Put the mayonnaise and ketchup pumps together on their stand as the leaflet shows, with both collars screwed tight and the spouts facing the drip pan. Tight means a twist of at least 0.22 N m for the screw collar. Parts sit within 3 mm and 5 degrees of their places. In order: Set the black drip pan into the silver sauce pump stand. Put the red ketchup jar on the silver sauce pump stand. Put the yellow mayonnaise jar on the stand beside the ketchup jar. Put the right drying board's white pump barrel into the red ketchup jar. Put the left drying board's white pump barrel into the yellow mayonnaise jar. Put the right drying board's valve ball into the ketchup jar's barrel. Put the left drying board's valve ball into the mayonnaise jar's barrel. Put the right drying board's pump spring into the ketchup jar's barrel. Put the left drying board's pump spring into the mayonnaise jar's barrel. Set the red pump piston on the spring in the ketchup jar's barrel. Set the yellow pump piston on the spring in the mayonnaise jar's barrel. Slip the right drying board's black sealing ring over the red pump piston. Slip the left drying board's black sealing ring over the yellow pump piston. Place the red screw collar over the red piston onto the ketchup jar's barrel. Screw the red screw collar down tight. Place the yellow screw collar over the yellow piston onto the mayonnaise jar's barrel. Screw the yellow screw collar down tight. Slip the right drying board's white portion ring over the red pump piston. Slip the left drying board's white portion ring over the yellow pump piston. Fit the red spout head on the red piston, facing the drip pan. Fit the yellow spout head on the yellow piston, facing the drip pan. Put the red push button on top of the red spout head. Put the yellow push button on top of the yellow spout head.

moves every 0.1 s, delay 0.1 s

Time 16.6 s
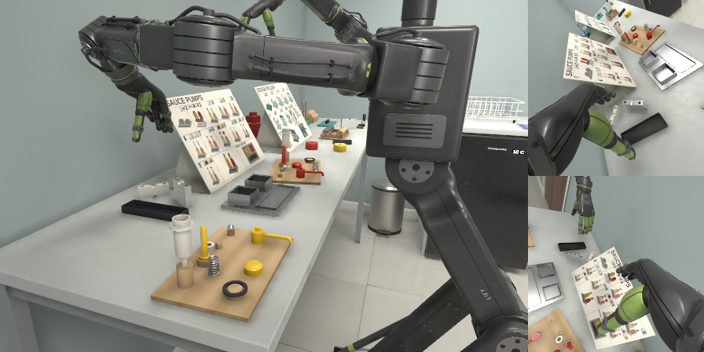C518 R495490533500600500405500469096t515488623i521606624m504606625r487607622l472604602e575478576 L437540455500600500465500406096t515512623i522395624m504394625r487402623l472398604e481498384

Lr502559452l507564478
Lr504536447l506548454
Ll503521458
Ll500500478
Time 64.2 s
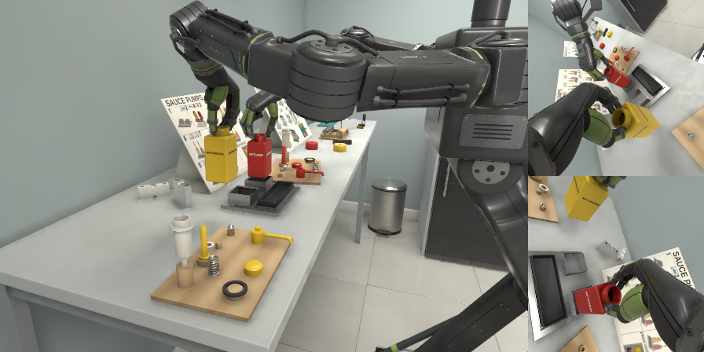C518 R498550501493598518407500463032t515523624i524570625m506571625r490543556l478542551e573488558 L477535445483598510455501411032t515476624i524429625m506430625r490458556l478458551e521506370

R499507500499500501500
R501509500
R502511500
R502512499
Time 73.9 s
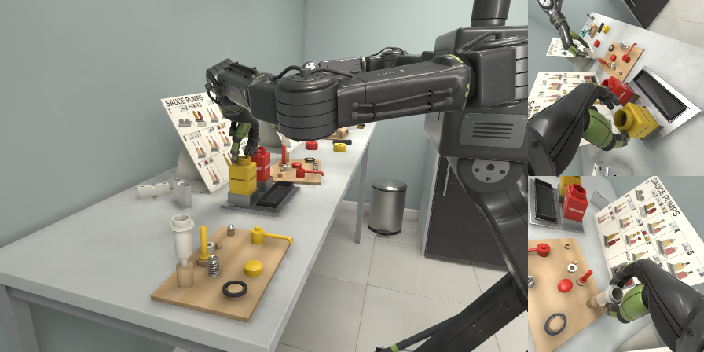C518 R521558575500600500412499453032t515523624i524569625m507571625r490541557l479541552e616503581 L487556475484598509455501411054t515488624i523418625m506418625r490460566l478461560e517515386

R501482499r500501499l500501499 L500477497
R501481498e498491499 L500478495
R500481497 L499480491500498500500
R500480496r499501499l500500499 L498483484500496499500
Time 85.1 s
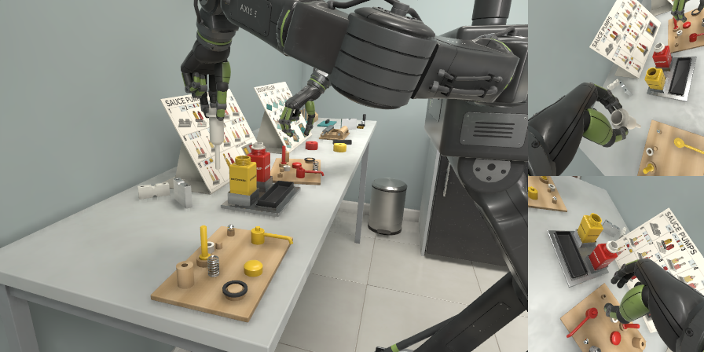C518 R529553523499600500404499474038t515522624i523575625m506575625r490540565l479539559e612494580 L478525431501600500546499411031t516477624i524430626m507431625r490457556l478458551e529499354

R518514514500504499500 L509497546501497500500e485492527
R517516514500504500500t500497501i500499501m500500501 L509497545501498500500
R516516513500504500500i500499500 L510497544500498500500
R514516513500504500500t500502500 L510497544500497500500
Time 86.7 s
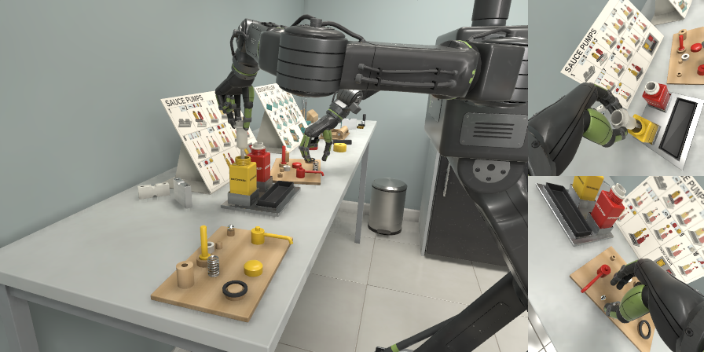C518 R544578537500600500401500486035t515522625i523572625m506572625r490540566l479539559e628505582 L486540476503600500554498416031t515477624i524430626m507431625r490457556l478458551e517502382

hold
hold
hold
Lt503483496
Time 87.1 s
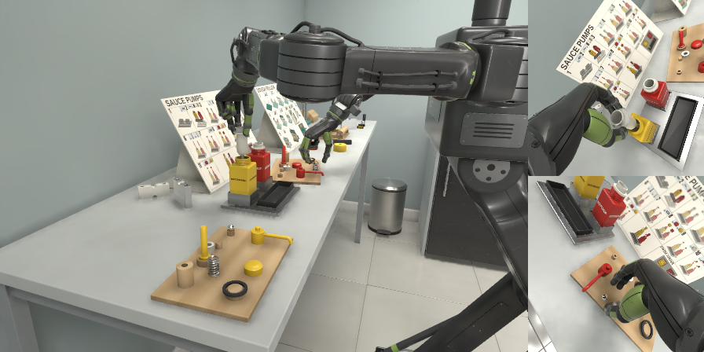C518 R544578537500600500401500486035t515522625i523572625m506572625r490540566l479539559e628505582 L486542476503600500554498416031t515477624i524430626m507431625r490457556l478458551e517503382

hold
R499498498 L500499497
R499498497
hold
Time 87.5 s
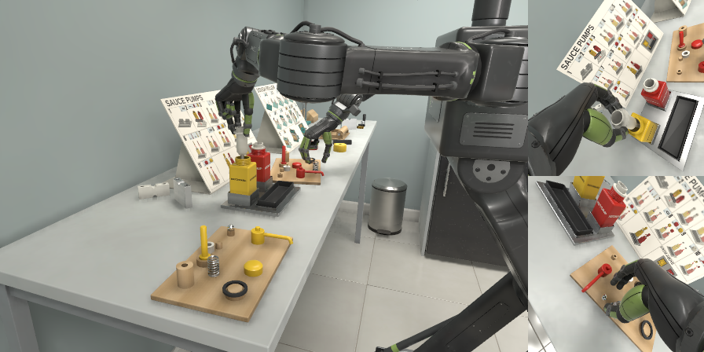C518 R544578537500600500401500486035t515522625i523572625m506572625r490540566l479539559e627505582 L486542475503600500554498416031t516477624i524430626m507432625r490457556l478458551e517503381

hold
hold
R501501499t500501500m500499500 L502503498
R501503500 L503508497500500501500
R501505500t500506499i500498500m500497499r500500499l500500499 L502513497
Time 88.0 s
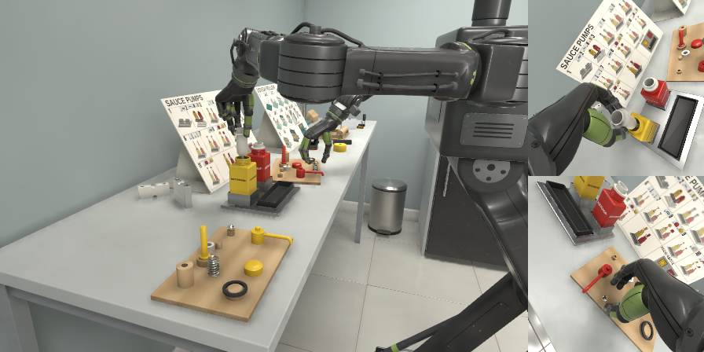C518 R544579537500600500401500486034t515522625i523572625m506571625r490540566l479539559e627505582 L486544475503600500554499416031t516477624i524430626m507432625r490457556l478458551e518504381

R501505499t500501500i501500500m500499500r500500501l500499500 L502515498
R501506498i500499500r500500501 L502517498e500506499
R501506498t500499500r500500501l500500501e494499500 L502517498e500505498
R501506499i500499500 L501516498
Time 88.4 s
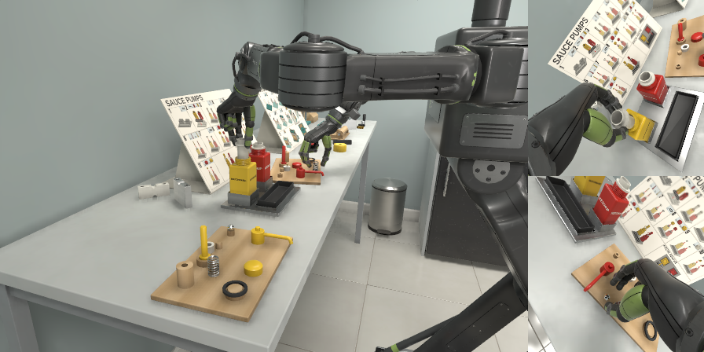C518 R544582537500600500401500486032t515524625i523571625m506570625r490540567l479539560e626506582 L487552475502600500554499416031t516477624i524430626m507432625r490457556l478458551e518506380

R500505499t500501500i500501500r500500499 L501514498
R501507499t500505499i500498500m500497499l500500499 L501512498
R501506499t499500500i500501500m501500500l501500500 L501507498
R501505499t500504499i500498499m500498499l501500499 L501505498t500483495m499507497
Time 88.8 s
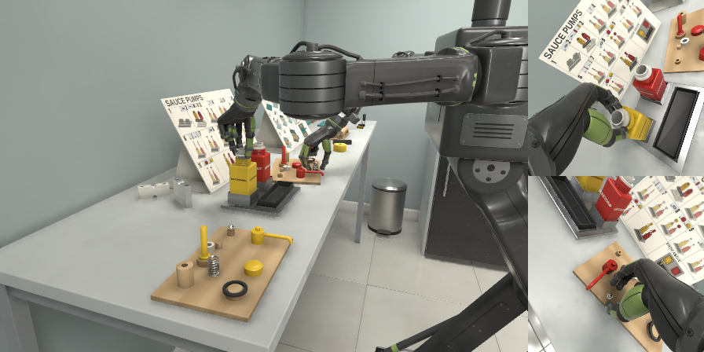C518 R544585537500600500401500486027t515527624i523570625m506569625r490540566l479539559e625506582 L487557475502600500554499416031t516477624i524430626m507432625r490457556l478458551e518509380

R501504499t500498500i500499500m500500501l501500500 L501504499
L501504498
hold
hold
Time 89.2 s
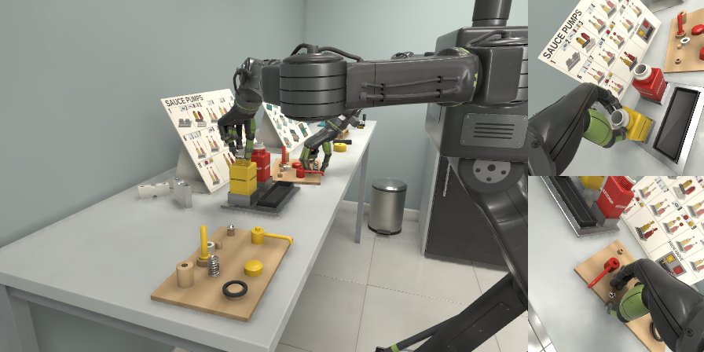C518 R544586537500600500401500486029t515525624i523569625m506569626r490540566l479539559e624506582 L487557475502600501554500416031t515478624i523430626m506432624r490457556l478458551e518509380

Rt500501500m500498499 L500501498t501485497i500508498m500504500
R500500499t500505499i500498499m500496498r500500498l500500498 L501499498t500489498i500506499m500503500
Rt500503500i500496500m500494499r500500501l500500501 L501499498t500496500i500502500m500501500
R501499499m500496500r500500501l500500501 Lt500501500i499499500m500499499
Rt500501501m500497501 Lt500503500i499497500m500497500
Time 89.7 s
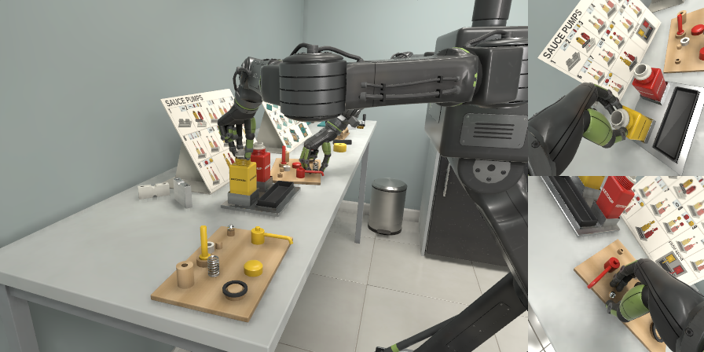C518 R544587537500600500401500486022t515528623i523566625m506564624r490540565l479539559e624507582 L487557475502600500554499416033t515479624i524430626m506432624r490457556l478458551e518509380

Rt500502501i500496501m500496501 Lt500504500i499495500m500495500
Rt500503500i500496500m500496500 Lt500510500i500487500m500489501r500502504l500500503
Rt500504500i500495500m500495500 Lt500507500i500491500r500501503l500501503
Rt500505500i500494500m500495500 Lr500502507l501502506
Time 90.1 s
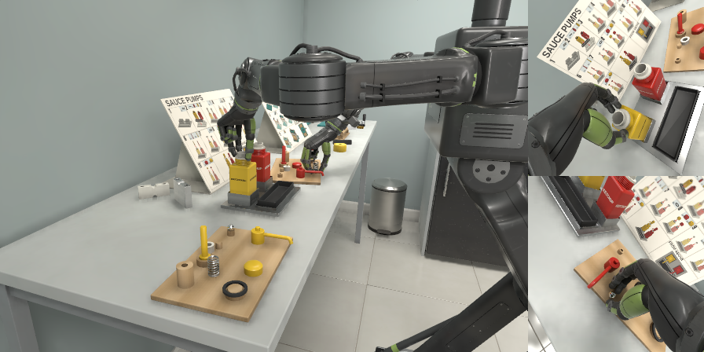C518 R544587537500600500401500486016t515530624i523562626m506560625r490540566l479539560e624507582 L487557475502600500554499416048t515485624i523421626m506423625r490458558l478459552e518509380

Ri500495500m500495500 Lr500500504l500501504
Rt500504500i500494500m500495500 Lr500500504l500500503
Rt499500500i500493500m500495500 Lr500500502l500500502
Rt500504499i500498499m500499499r500500499 Lr500500502
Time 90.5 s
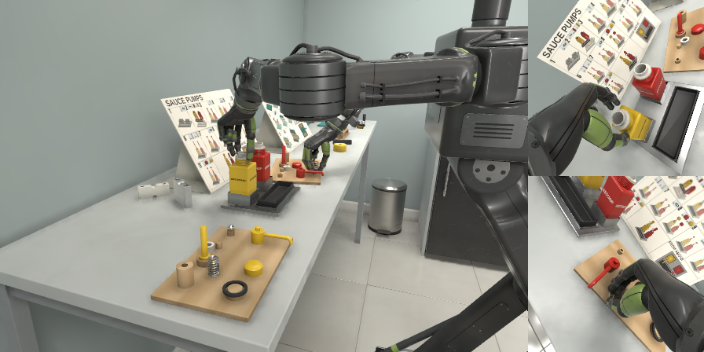C518 R544587537500600500401500486007t515533625i524557626m506555626r490540566l479539560e624507582 L487557475502600500554499416054t515488624i523418626m506419625r490459563l478460557e518509380

Rt501509497i499497498m500498498r500500497l500500498
Rt501512497 Lr500500502l500500501
Ri499495498m500496498r500500497l501500497 Lr500501501
Rr500500497l501500497 Lr500501501
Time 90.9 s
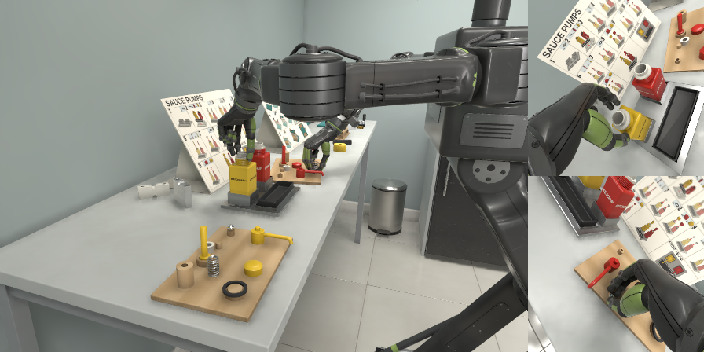C518 R544587537500600500401500486005t515535624i524557626m506555625r490540564l479539558e624507582 L487557475502600500554499416054t515488624i523418626m506419625r490459565l478460559e518509380

Rt501508498i499493498r500500497 Ll501501501
Rr500500497l500500498
Ri498494498r500500497l500500498
L501498499
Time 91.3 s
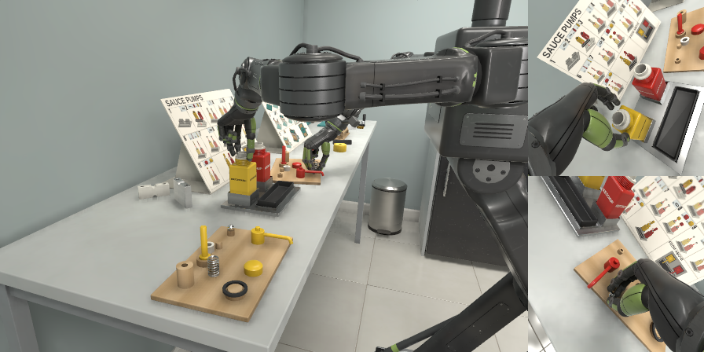C518 R544587537500600500401500486005t515535625i525556626m507554625r490540560l479539555e624507582 L487557475502600500554499416054t515488624i523418626m506419625r490460566l479461560e518509380

R501497499t501509497r500501497l500501498 L501494499
R501496499 L501488499
R501495499 L501482499
R501494499r500501499l500501498 L501479498
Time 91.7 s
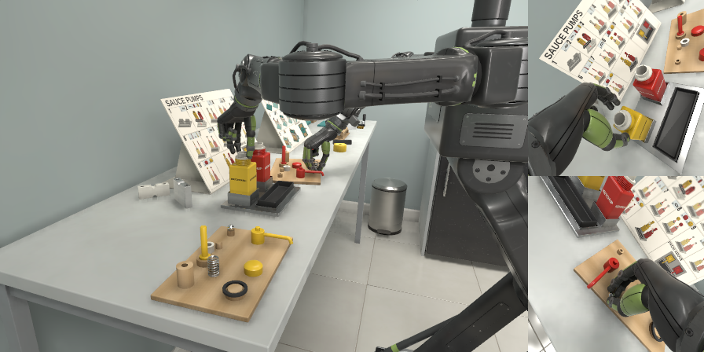C518 R544586537500600500401500486005t515535624i524556626m506553625r490541558l479540553e625506582 L487555475502600500554499416054t515488624i523418626m506419625r490460566l479461560e518508380

R500494499 L501481498
R500495499 L500486499
R501496499m500497499r499501499l500501499 L500492499
hold
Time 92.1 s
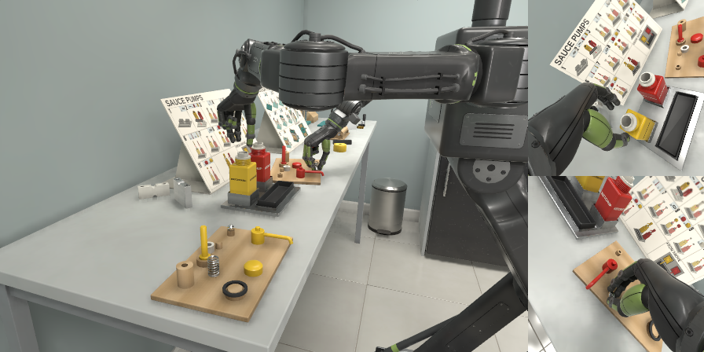C518 R544584537500600500401500486005t515535624i524556626m506553625r490541557l478541551e626506582 L487547475502600500554499416054t515488624i523418626m506419625r490460566l479461560e518505380

hold
hold
R500493498 L500496496
R500486498 L499493492t500498500
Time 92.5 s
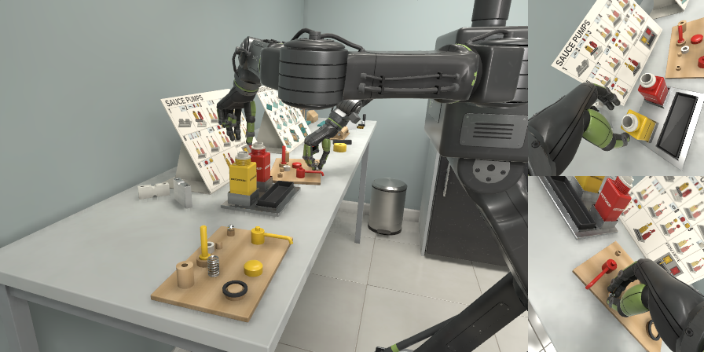C518 R544584537500600500401500486005t515535624i524556626m507554625r490542556l478542551e626506582 L487547475502600500554499416054t515488624i523418626m506419625r490460566l479461560e518505380

R500477499 L498494485t500499500i500501499
R499471498 L498497477t500499500i500500499
R496469495e501496500 L499502469t500495500i500502500m500503500r500500499l500500499e508500474
R491468491501499500500e492489500 L500506463500500501500t500497500i500503500r500500501l499500500
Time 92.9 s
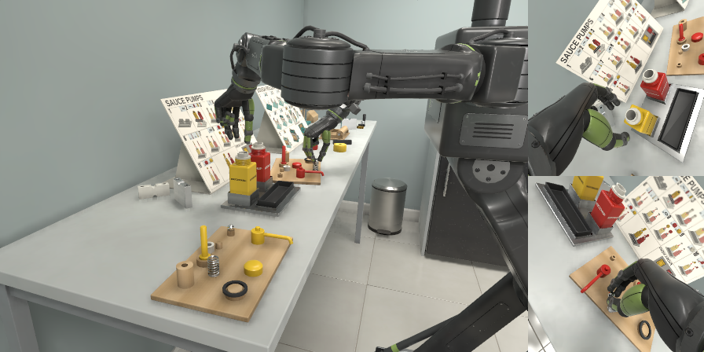C518 R543574537500600500401500486005t515535624i524556626m507554625r490542556l478542551e628504582 L486545468502600500554499416053t515487624i523419625m506419625r490460566l479461560e520504372

R483469485501497500500e478484499 L499507460t500496500i500503500m500502500r500500499l500500499
R475470480500495500500e467481497 L498507460t500499500i500503500m501502500r500500501l500500501
R472471475500495500500 L497508459500500500500t500497500i500501500r500500499l501500500
R471470473500495500500t502509497i499493498r500501500 L498509460500500501500t500498500i500503500m500503500r500500501
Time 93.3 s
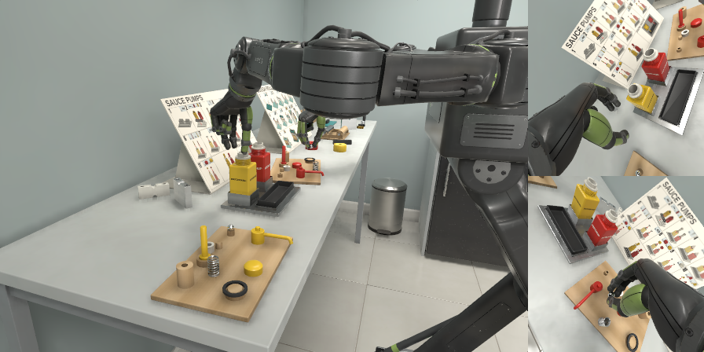C518 R537563532500600500402500482005t515535624i524556626m507553625r490542556l478542551e620498581 L485549453501600500554499416046t515483624i523422625m506422625r490460566l479461559e524506361

R471472472500495500500 L499514461t500496500i500502500m500502500r500500499
R469473473500495500500 L499517465500500501500t500498500i500504500m500503500r500500501
R466480473500495500500e459483482 L499525470t500497500i500501500r500500499
R463487473500494501500e457486479 L498531476i500503500m500503500r500500501
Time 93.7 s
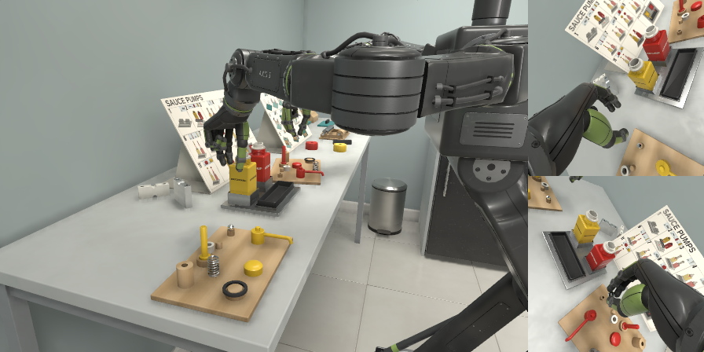C518 R523551520500600500403500475004t516535624i525556626m507553625r490543556l478542551e603491577 L484554437500600500554500416040t515480624i523425625m506425625r490460566l479461559e532508349

R462495473500494501500 L499535482t500497500i500501500m500501500r500500499
R462500475500494501500 L499534486t500499500i500503500m500502500r500500501
R467505478500495500500 L501532490t500496500i500501500r500500499
R474503480499495501500 L501524493t499500500i500502500r500500501
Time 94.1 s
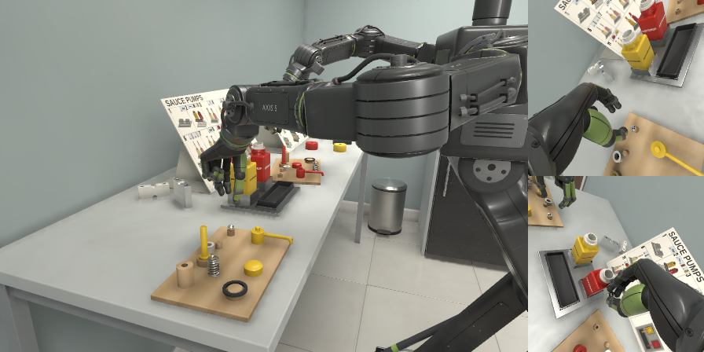C518 R504549507500600501406500465004t516535624i525556626m507553625r490543556l478542551e582487565 L483571427500600500554500416035t515478624i523428625m506428625r490460566l479461559e537514344

R482502485 L502516495t500496500m500502500r500500499
R489501492500498501500 L502509497t500501500m500501500r500500501
R496499497 L501504499
R500499499 L501501500
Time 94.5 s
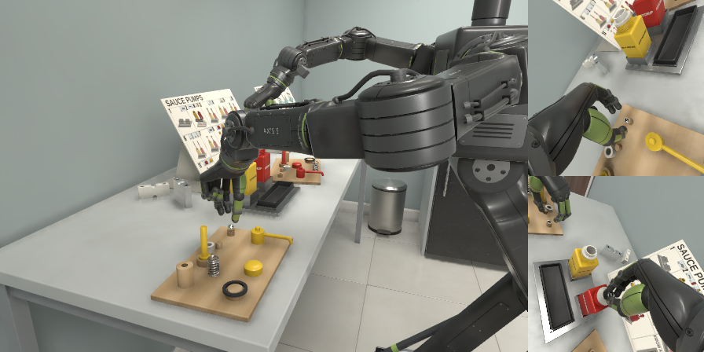C518 R497550501500600500408500461004t516535624i525556626m507553625r490543556l478542551e576489561 L483578425500600500554500416031t515476624i523429625m506429625r490460566l479461559e538516344

R501499501
hold
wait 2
R502499501 L501498502
R502499502t502509498i497493497m499498500
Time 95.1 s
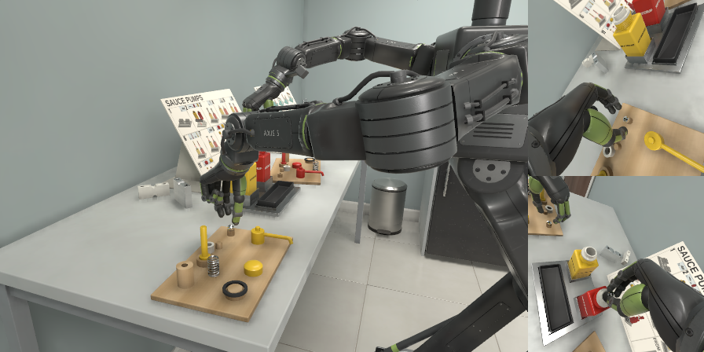C518 R497550501500600500408500461004t516535624i525556626m507553625r490543556l478542551e576489561 L483578425500600500554500416033t515477624i523429625m506429625r490460567l479461559e538516344

R502499502 L502499502
L502499501
hold
hold
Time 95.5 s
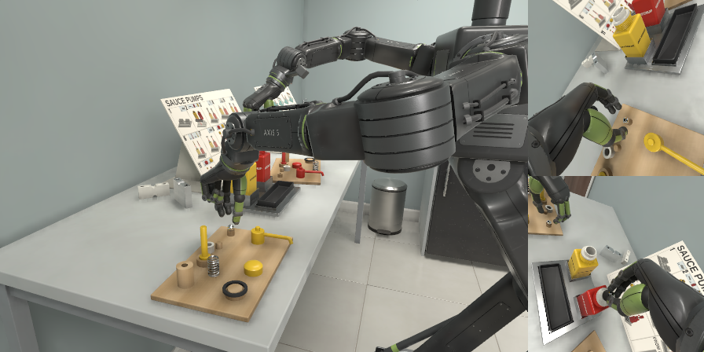C518 R497550502499600500408500461004t516535625i523556626m506553626r490543556l478542551e576489562 L483578426500600500554500416033t515477624i523429625m506429625r490460567l479461559e538516344

R501502500 L501503500
R500504500 L501508501t500499500r500500499
R499504500 L501510501t500495499i500502500m500502500r500500498l500500499
R500504500 L501510501t500498500r500500499l499500500
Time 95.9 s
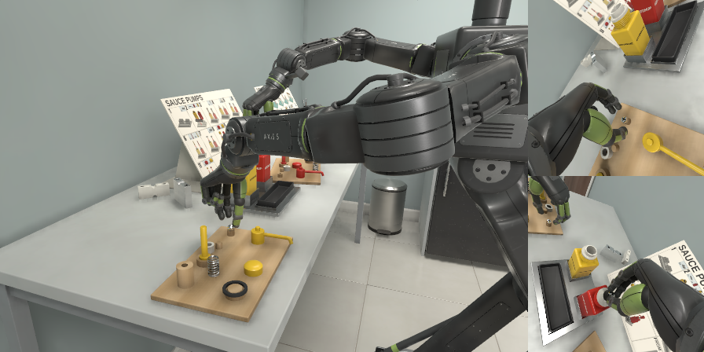C518 R496551502500600500408500461004t516535625i523556626m506553626r490543556l478542551e576490561 L483581426500600500554500416031t515476624i523430625m506430625r490460566l479461559e537517344

R501503500 L502509501t500496500
R501502500e498498498 L502506501t500502500i500499500m500499500r500500501l500500501
L501502501t500497500i500502500m500502500r499500500l501500500
Lt500501500i500501500m500501500r500500501l501500500
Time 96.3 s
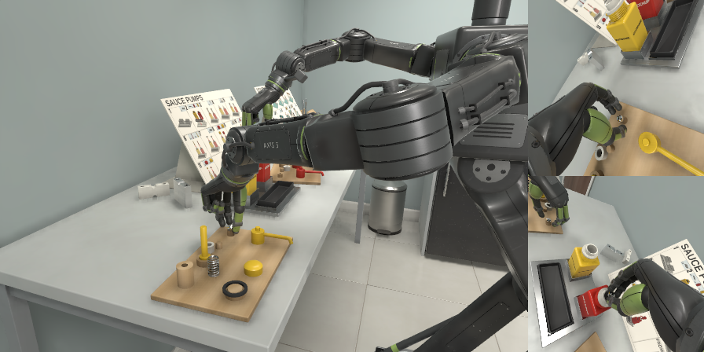C518 R496553502499600500408500461004t516535625i523556626m506553626r490543556l478542551e575490561 L483584426500600500554500416028t515474624i523431625m506431625r490460566l479461559e537518345

Lm500501500
hold
Rt501507498i499495498m500499499 Lt500496500i501504500m500504500
Rt500502500i500498500
Rt500499500i500501500m500501500 Li500504500m500505500
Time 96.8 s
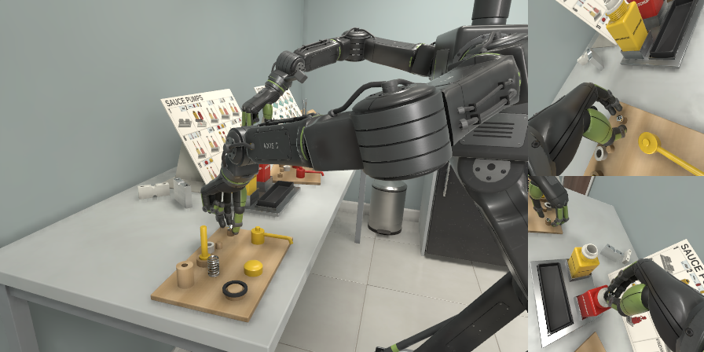C518 R496553502499600500408500461005t516535625i523557626m506553625r490543556l478542551e575489561 L483584426500600500554500416021t515471624i524435625m506435625r490460566l479461559e537518345

Rt500497500i500503500m500503500 Lt500496500i500505500m500505500
Rt500495499i500505499m500506500 Li500505500m500505500
Rt500490500i500511500m500514500r500499502l500498504 Lt500497500i500505500m500505500
Rt499493500i500509500r500498506l500499503 Lt500496500i500505500m500505500
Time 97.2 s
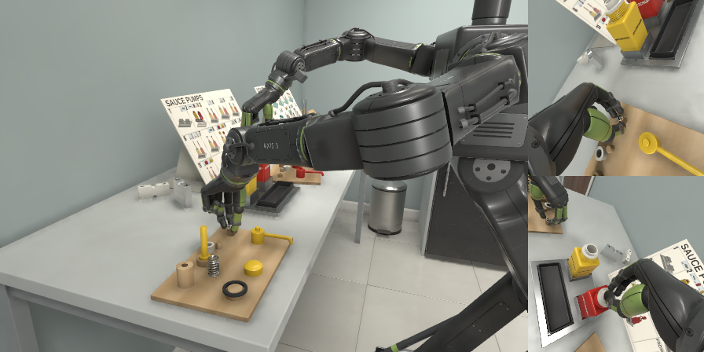C518 R496553502500600500408500461016t516530624i523562625m506559625r490543556l478541551e575489561 L483584426500600500554500416012t515468624i524440625m506441625r490460566l479461559e537518345

Rr500499504l501498506 Lt500496500i500505500m500505500
Rr500499503l501499502 Lt500496500i500505500m500505500
Rr500498503l500500502 Lt500499500i499501500m500501500
Rr500498504l500500502 Lt500494498i499502499m500502498r500500499l500500499
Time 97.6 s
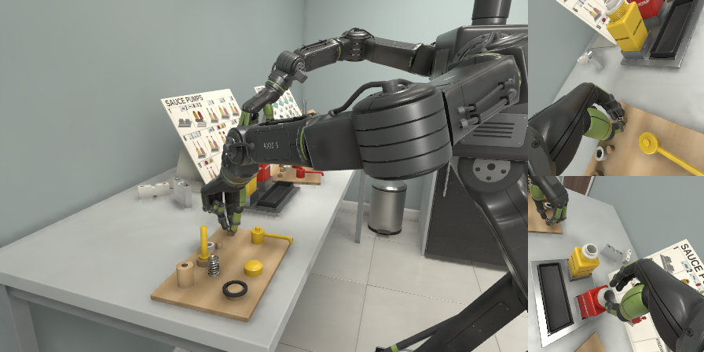C518 R496553502499600500408500461027t515526625i523568626m506568625r490541561l479540556e575489561 L483584426500600500554500416007t515466625i524444626m507444626r490460566l479461559e537518345

Lt501491497i499503498m499503498r500500497l500500497
Rr500500502 Li499504498l501500497
Rr500501501l500500502 Lt500491497i499505498m500505498r500500497
Rr500501501 Lr500500497l501499497
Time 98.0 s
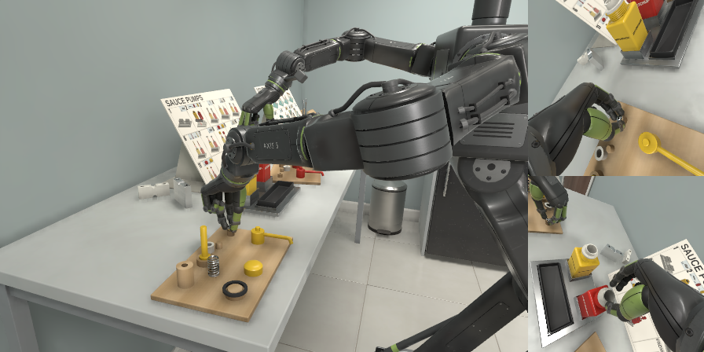C518 R496553502499600500408500461027t515525625i523568626m506568625r490539565l478540558e575489561 L483584426500600500554500416006t515464624i524443625m506444625r490460563l480461557e537518345

Lt500492498
Lr500500497
Rl501499501 Lr500500497l500500498
R502493501 L501493501
